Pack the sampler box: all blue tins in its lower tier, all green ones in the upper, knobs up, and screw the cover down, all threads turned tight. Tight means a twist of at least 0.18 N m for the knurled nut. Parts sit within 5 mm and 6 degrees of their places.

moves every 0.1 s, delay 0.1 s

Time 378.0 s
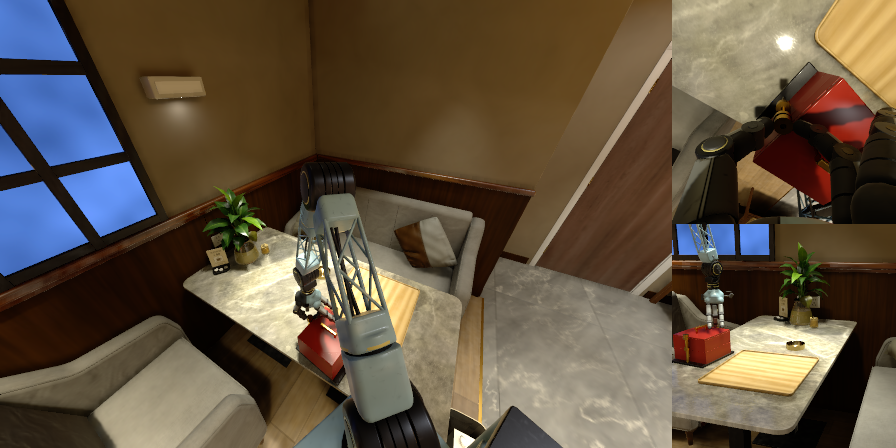C533 R473729411499600500600501504026t500474676i530619662m500523677r470617664e497552377

Rt500496500r500503497
Ri500504496r500505495
R500499500500495500500t500499500i500505496m500501501r500505495
R500499500500483500500m500502501r500505496
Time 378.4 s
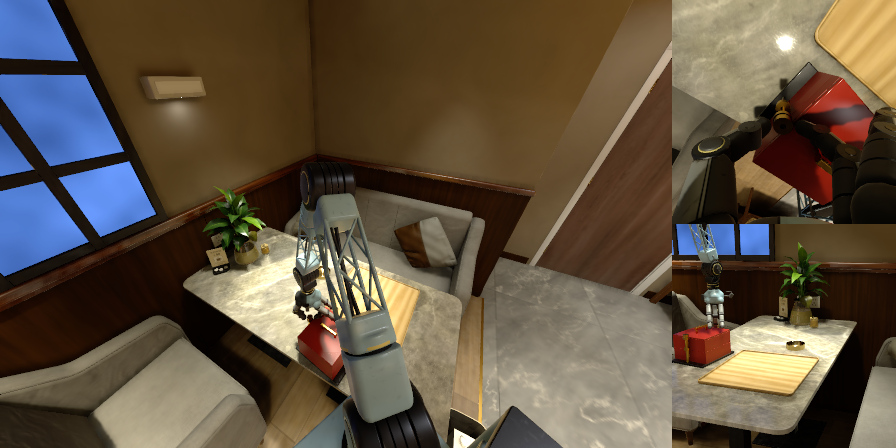C533 R473729411499600500600501505032t500470676i530619662m500526677r470621660e497552377

R500500500500472500500e513502505
R500500500500465500500i500504496
R500500501500463500500
R500500501500464500500i500503497e518503507
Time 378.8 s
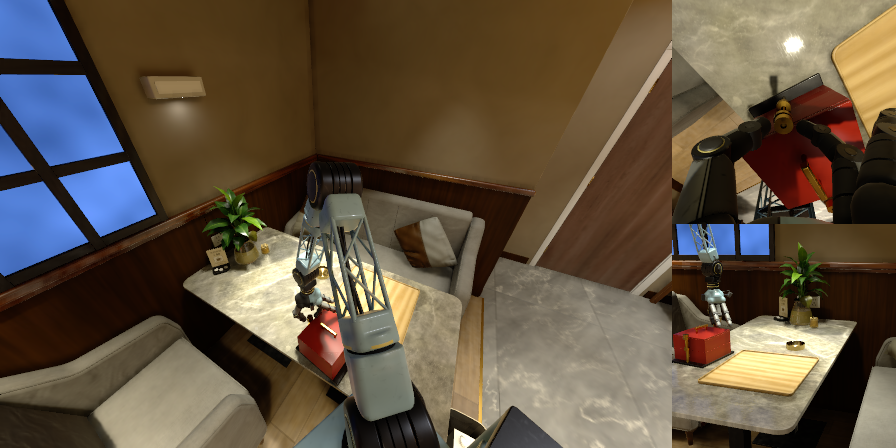C533 R473729411500600500589500545034t500470676i530622660m500527678r470625657e502552378

R500500500500469500500t500503500m500497500
R500500500500483500500t500506500m500495500
R500500499500495500500m500495500
Rt500505500m500495500
